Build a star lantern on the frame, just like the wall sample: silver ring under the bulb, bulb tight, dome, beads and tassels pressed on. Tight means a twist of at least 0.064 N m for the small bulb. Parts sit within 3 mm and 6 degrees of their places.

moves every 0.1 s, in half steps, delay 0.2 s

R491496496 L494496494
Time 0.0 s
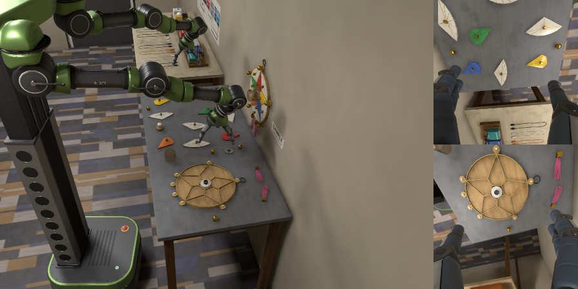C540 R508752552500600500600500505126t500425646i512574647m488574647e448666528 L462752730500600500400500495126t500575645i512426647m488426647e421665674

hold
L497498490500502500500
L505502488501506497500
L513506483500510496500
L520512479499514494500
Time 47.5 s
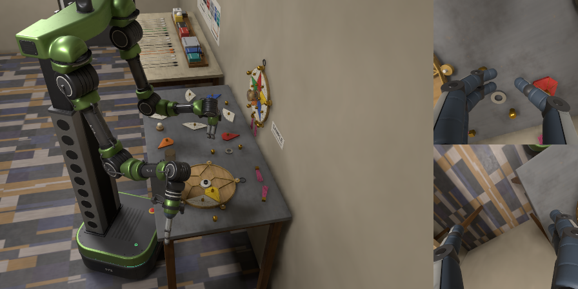C540 R469787463500600500522500598126t500425646i512574647m488574647e406764523 L504808638500600499523501597027t500522646i512479646m488479647e419769645

L493500625502470499500
L494500627502470499500
L496500626502470499500
L497500625502470499500
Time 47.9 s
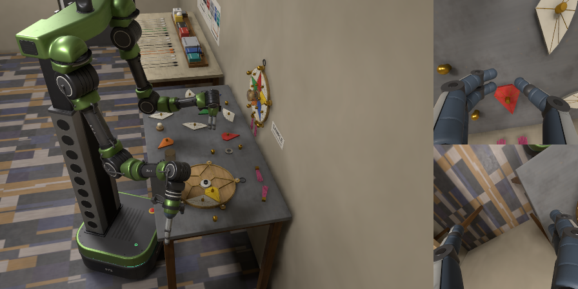C540 R469787463500600500522500598126t500425646i512574647m488574647e406764523 L503808660500600499505501600027t500522646i512479646m488479647e418769649

L497498625500470500500
L496498626501468502500
L493498625503468501500
L490500624503468501500
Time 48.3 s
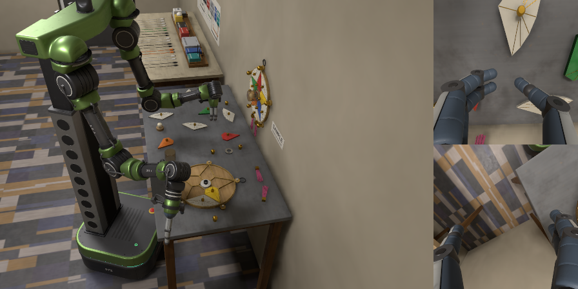C540 R469787463500600500522500598126t500425646i512574647m488574647e406764523 L503808681500600499486501599027t500522646i512479646m488479647e421769654

L488502625502470499500
L489500627502470499500
L491496626502470499500
L495494624502470499500
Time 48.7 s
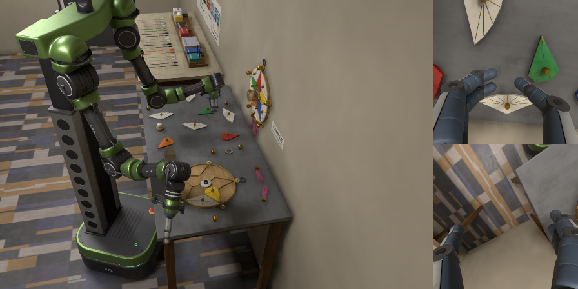C540 R469787463500600500522500598126t500425646i512574647m488574647e406764523 L502809703500600499468501595027t500522646i512479646m488479647e426767660

L495494621500470500500
L497496620501470502500
L497496620503470501500
L495498621503470501500
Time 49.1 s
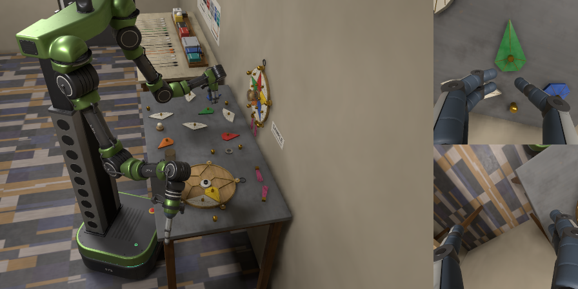C540 R469787463500600500522500598126t500425646i512574647m488574647e406764523 L501808725500600499451501587027t500522646i512479646m488479647e434762670

L495500621502470499500
L494502620502470499500
L496506607502472499500
L498512590502478499500
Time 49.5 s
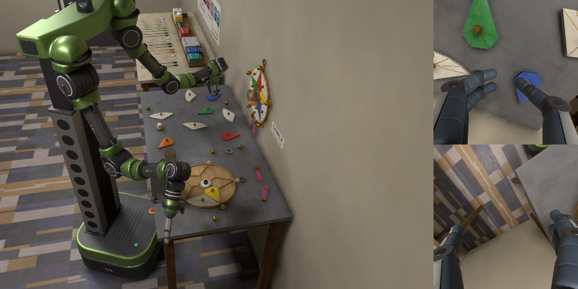C540 R469787463500600500522500598126t500425646i512574647m488574647e406764523 L501809746500600500436500577027t500522646i512479646m488479647e442755682

L497520562502484499500
L497526539502490499500
L498528520502494499500
L496526509
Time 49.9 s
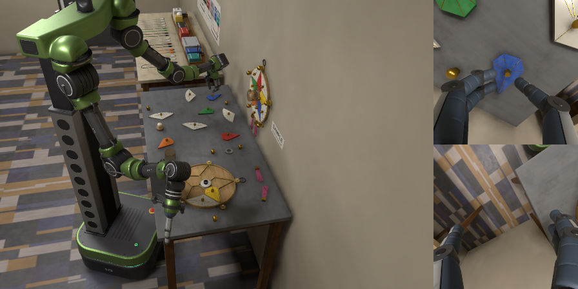C540 R469787464500600500522500598126t500425646i512574647m488574647e406764523 L501812759500600500428500570027t500522646i512479646m488479647e447747692

L497516502
L496508498500500500500
hold
hold
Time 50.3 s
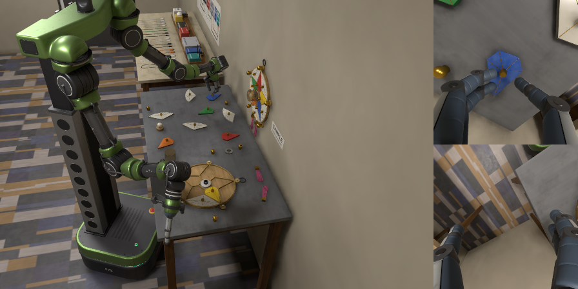C540 R469787463500600500522500598126t500425646i512574647m488574647e406764523 L500816760500600500427500569027t500522646i512479646m488479647e448745693

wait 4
L498496497
hold
hold
hold
L497498499
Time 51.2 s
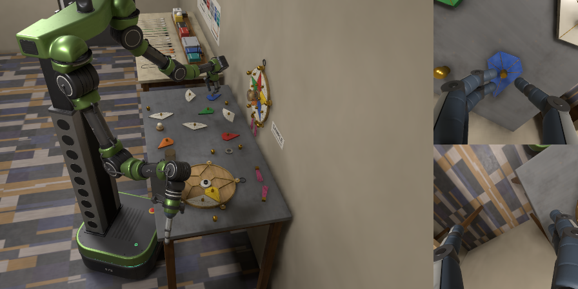C540 R469787463500600500522500598126t500425646i512574647m488574647e406764523 L500816760500600500427500569027t500522646i512479646m488479647e448745693

L497502499
L497506499
L499510498
L499512498
L498512497
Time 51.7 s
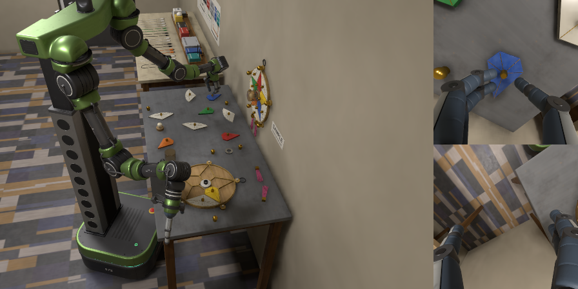C540 R469787463500600500522500598126t500425646i512574647m488574647e406764523 L500817760500600500427500569027t500522646i512479646m488479647e448745693

L498512497
L498512497
L497510499
L497508499
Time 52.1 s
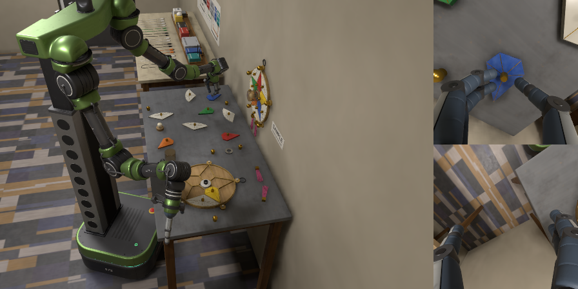C540 R469787463499600500522500598126t500425646i512574647m488574647e406764523 L500820759500600500427500569027t500522646i512479646m488479647e449744693

L497506499
hold
hold
hold
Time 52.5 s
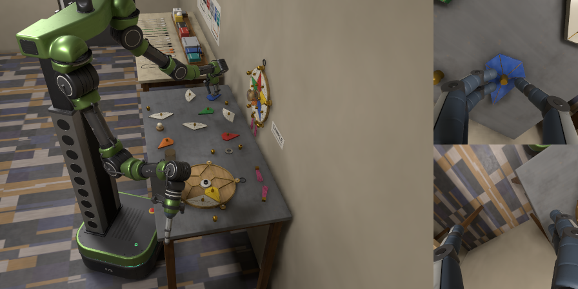C540 R469787463500600500522500598126t500425646i512574647m488574647e406764523 L500821759500600500427500569027t500522646i512479646m488479647e449744694

Lt500498500i500501500m500502500
Lt500494500i500505500m500505500
Lm500505500
Lt500494500i500505500m500505500
Lt500494500i500505500m500505500
Lt500494500i500505500m500505500
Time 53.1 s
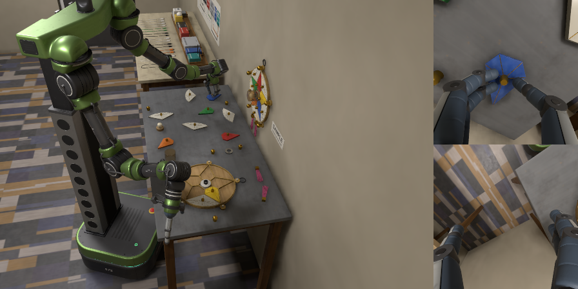C540 R469787463500600500522500598126t500425646i512574647m488574647e406764523 L500821759500600500427500569018t500517646i512482646m488483647e449744693

Lt500494500i500505500m500505500
Lt500494500i500505500m500505500
Lt500496500i500505500m500506500
Lt500498499i500501500m500502499
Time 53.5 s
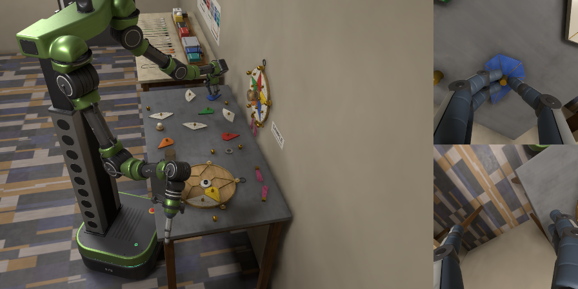C540 R469787463500600500522500598126t500425646i512574647m488574647e406764523 L500821759500600500427500569007t500511646i512487647m488487647e449744693

Lt500493496i500504498m500505497
Lt500488494i500507497m500508496
Lt500486493i500510495m500511495
hold
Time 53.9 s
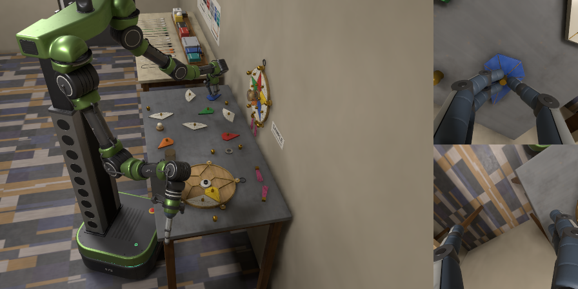C540 R469787463499600500522500598126t500425646i512574647m488574647e406764523 L500821759500600500427500569003t500509645i512489647m488489647e449744693

Li500509496
hold
hold
L498484497
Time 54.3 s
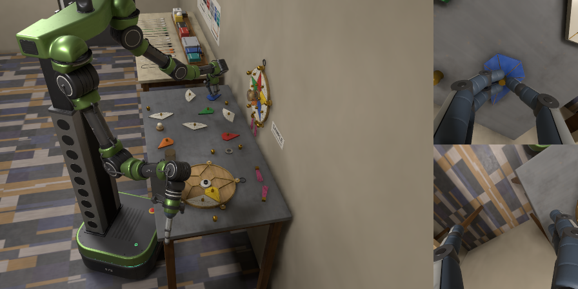C540 R469787463500600500522500598126t500425646i512574647m488574647e406764523 L500821759500600500427500569002t500508645i512489646m488489646e449744693

L498468497
L498446497
L496432489500504500500
L495428456500516500500
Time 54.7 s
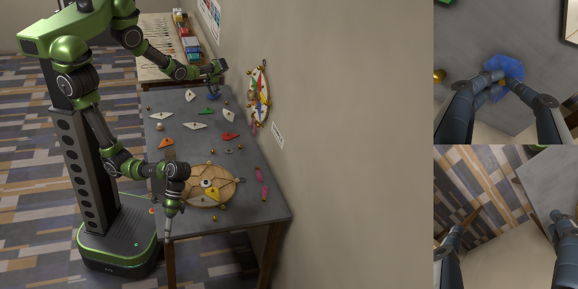C540 R469787463499600500522500598126t500425646i512574647m488574647e406764523 L501817759500600500427500569002t500508645i512489646m488489646e448745693

L491434419500530500500
L490456392500542500500
L488476382500546500500
L489490376500548500500
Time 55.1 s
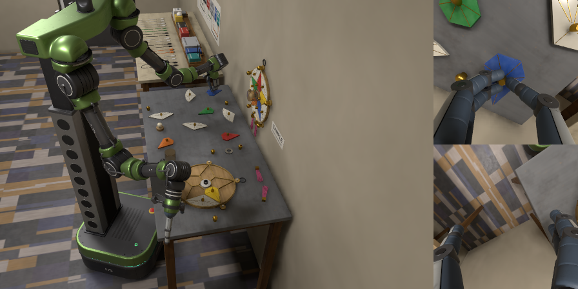C540 R469787464499600500522500598126t500425646i512574647m488574647e406764523 L500806749500600500438500578001t500508645i512489646m488489646e441755683

L489496372498548501500
L491498371498548501500
L491500371498548501500
L491498371500550500500
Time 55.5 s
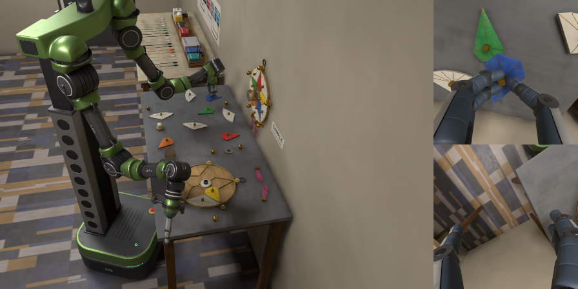C540 R469787463499600500522500598126t500425646i512574647m488574647e406764523 L498805724500600500466500594001t500508645i512489646m488489646e430764669

L491496371500550500500
L490496373497548499500
L491500375497548499500
L489506379497548499500
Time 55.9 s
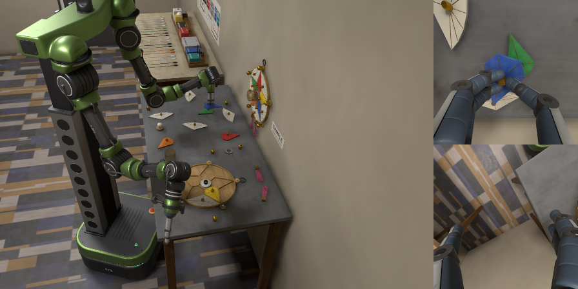C540 R469787463499600500522500598126t500425646i512574647m488574647e406764523 L497805702500600500495500600001t500508645i512489646m488489646e419769658

L487508380498548501500
L486506378498548501500
L488502374500548500500
L491500375499548498500
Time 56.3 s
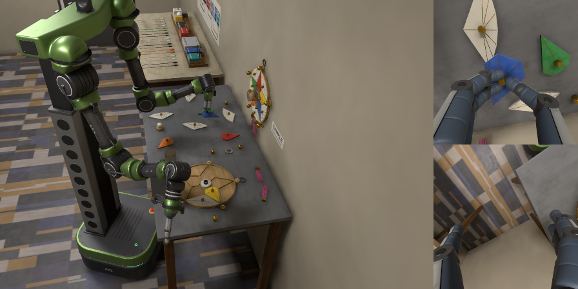C540 R469787463499600500522500598126t500425646i512574647m488574647e406764523 L496806683500600500520500598001t500508644i512489646m488489646e409771653

L492498377497548499500
L494498376497548499500
L493500371498548501500
L494498369498548501500
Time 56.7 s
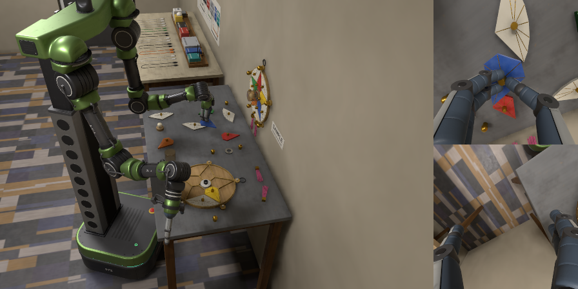C540 R469787463499600500522500598126t500425646i512574647m488574647e406764523 L494806662500600501547499588001t500507644i512489646m488489646e402771650

L494498369498548501500
L494498373497548499500
L494500376497548499500
L491500380497548499500
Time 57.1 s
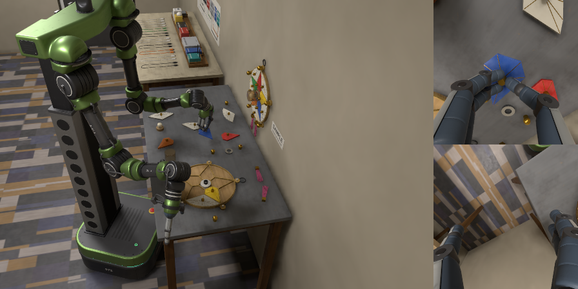C540 R469787463499600500522500598126t500425646i512574647m488574647e406764523 L494805639500600501571500571001t500507644i512490646m488489646e401771650

L491500380498548501500
L490498378498548501500
L490496373498548501500
L492496372497548499500
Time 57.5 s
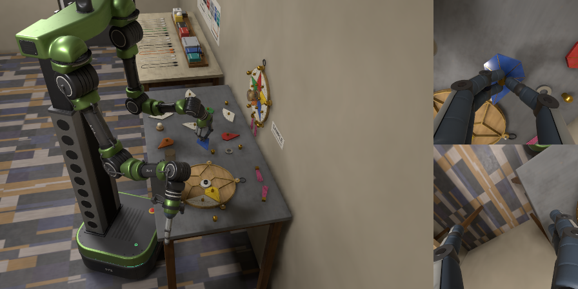C540 R469787463500600500522500598126t500425646i512574647m488574647e406764523 L492806618500600501588500548001t500507644i512490646m488489646e403771648

L492500372497548499500
L493498374497548499500
L494496373498550501500
L494496373498550501500
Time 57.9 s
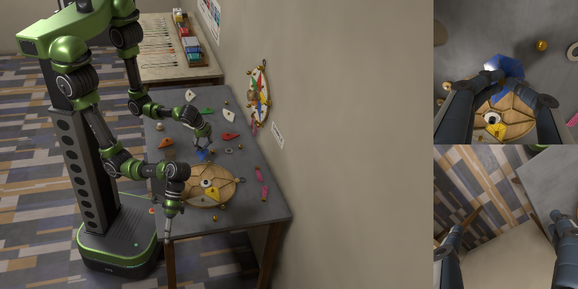C540 R469787463500600500522500598126t500425646i512574647m488574647e406764523 L491806595500600501598500521001t500507644i512490646m488489646e408771643

L494498373498548501500
L493502374497548499500
L491502375497548499500
L490502378497548499500
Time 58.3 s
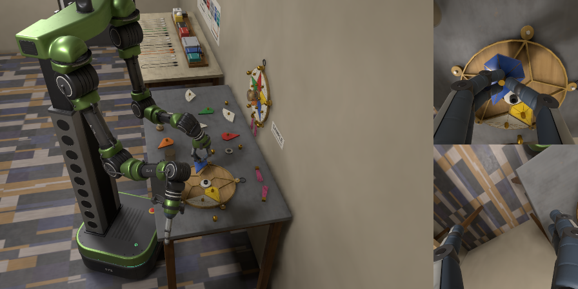C540 R469787463500600500522500598126t500425646i512574647m488574647e406764523 L490805573500600501600500491001t500507644i512490646m488489646e414769634

L490504381497546499500
L491514394498542501500
L492526412498534501500
L495536440498522501500
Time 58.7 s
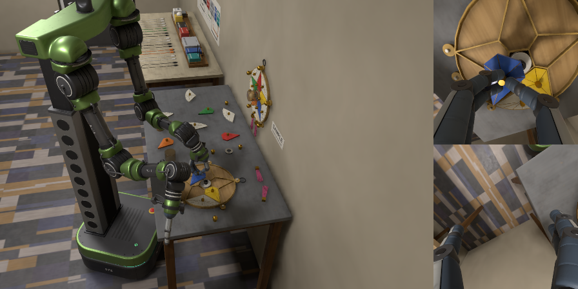C540 R469787463500600500522500598126t500425646i512574647m488574647e406764523 L489807552500600501593500464001t500507644i512490646m488489646e419765624

L497540467497512499500
L497534488497506499500
L497528499
L497516502
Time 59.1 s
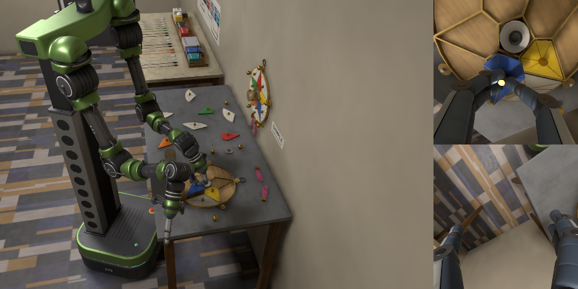C540 R469787463500600500522500598126t500425646i512574647m488574647e406764523 L488814543499600500589501454001t500507644i512490646m488489646e421764620

hold
hold
hold
hold
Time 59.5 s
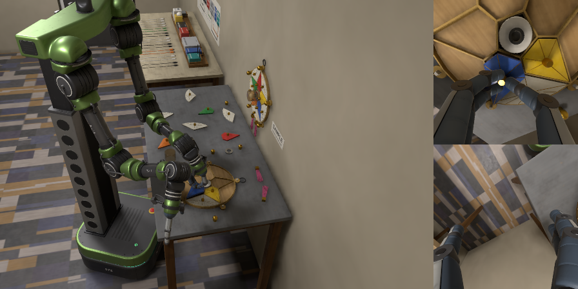C540 R469787463500600500522500598126t500425646i512574647m488574647e406764523 L488816543499600500589500454001t500507644i512490646m488489646e420764621

hold
L499498505
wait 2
L500498504
hold
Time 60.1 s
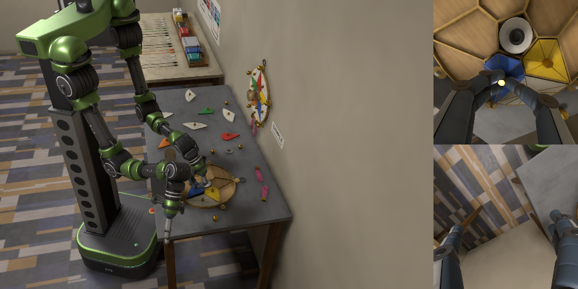C540 R469787463500600500522500598126t500425646i512574647m488574647e406764523 L488815544500600500589500454001t500507644i512490646m488489646e420764621

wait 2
L498502501
L496506500
L495510499
L493510500500502500500
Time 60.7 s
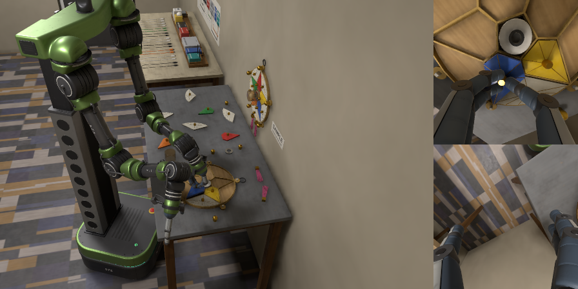C540 R469787463500600500522500598126t500425646i512574647m488574647e406764523 L488816544499600500589500454001t500507644i512490646m488489646e420764621

L496510500
L497508502
L498508501
L498506501
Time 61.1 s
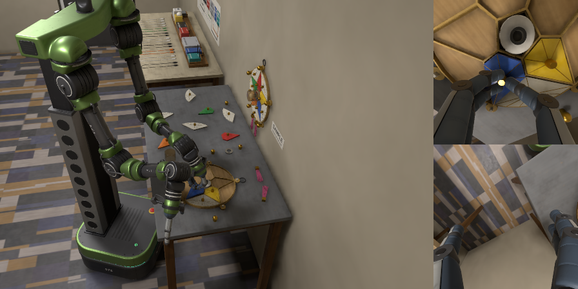C540 R469787463500600500522500598126t500425646i512574647m488574647e406764523 L488818544499600500588500453001t500507644i512490646m488489646e420764621

L498508501
L498506501
L498506504
L499498503
